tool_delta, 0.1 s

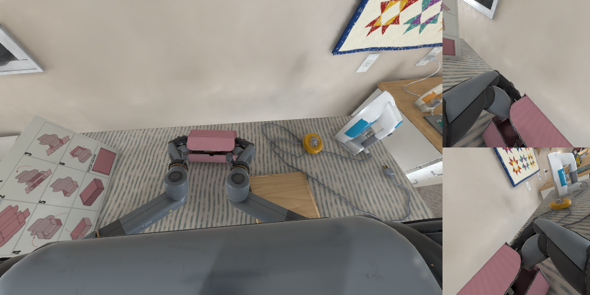R 64 573 372, -41 42 81, 90 2 44, 2, tips 17 35 124, 24 54 126, 6 52 125, -13 47 120. L -138 571 377, 47 41 78, 87 -4 -50, 2, tips 17 -38 124, 24 -57 125, 6 -56 126, -13 -49 122. Base. Head -5 59. Camera 1592, 0 86 52, 100 0 0

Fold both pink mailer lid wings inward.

R497497506502499500499t501512496i499492497m500496498r500500500 L500503505498499500498t503487496i499507498m500507497r500502499 E500499
